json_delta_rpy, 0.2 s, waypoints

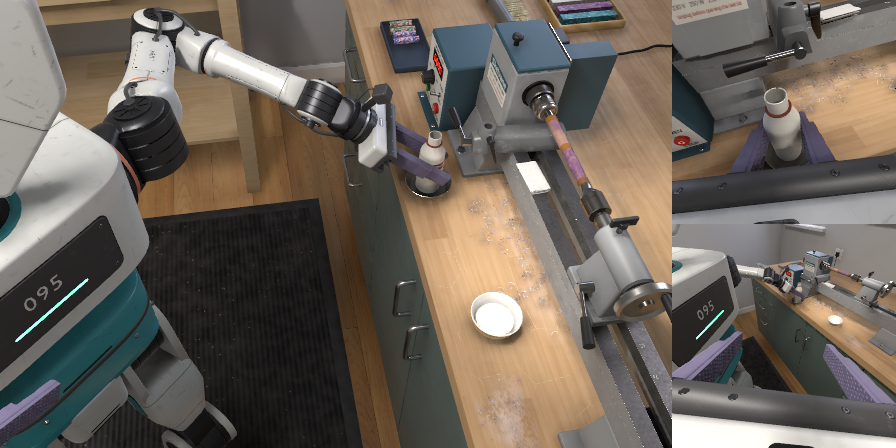R 322 -65 320, -17 88 -44, 98 14 -10, 128. L 296 645 54, 67 48 -57, 58 -82 0, 42. Camera 633 -124 925, -37 50 -78, 81 59 0

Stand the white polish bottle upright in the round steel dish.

{"right": {"position": {"x": 0.0, "y": -0.1, "z": 0.0}}, "left": {"position": {"x": -0.1, "y": -0.4, "z": -0.9}, "rotation": {"roll": -0.1, "pitch": 0.2, "yaw": 0.0}, "grip": 0.49}}
